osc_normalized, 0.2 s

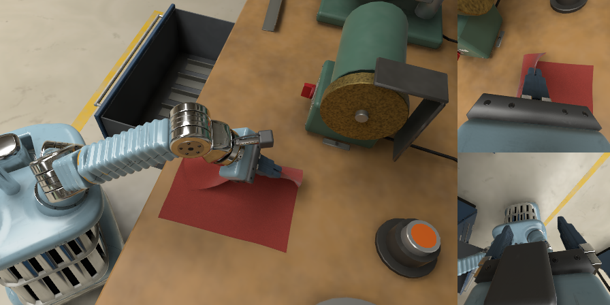R 424 -203 941, 0 0 -100, 0 -100 0, 94. L 475 633 957, 28 67 -68, 73 -61 -31, 2. Camera 733 368 1574, -46 28 -84, 45 89 4

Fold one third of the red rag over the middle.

[0.000, 0.002, 0.000, 0.000, 0.000, 0.001, -1.00, 0.046, -0.040, -0.127, 0.139, 0.176, 0.002, 1.00]
